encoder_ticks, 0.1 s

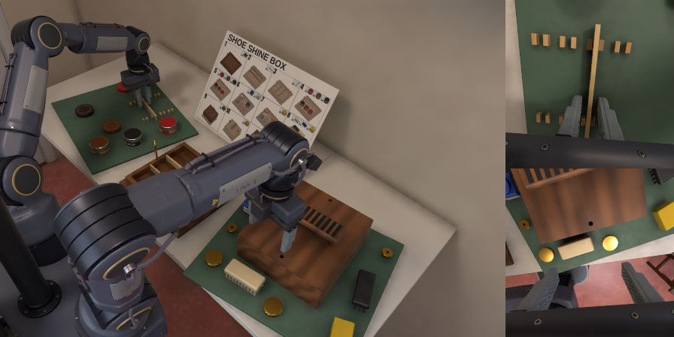R joints 10 -6 2 104 -20 81 1, 332 -333 1124, 0 0 -100, -10 -100 0, 80. L joints 21 45 8 65 -27 67 -110, 571 394 927, 0 0 -100, -97 24 0, 20. Torso joints 530. Base. Camera -108 -627 1825, 55 44 -71, 66 -75 5
2157,1976,2076,3228,1823,2965,2064,80,2290,2565,2137,2783,1740,2809,797,20,530,0,0,2048

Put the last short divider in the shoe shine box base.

2156,1976,2076,3228,1823,2965,2064,80,2290,2565,2137,2782,1741,2810,796,0,530,0,0,2048
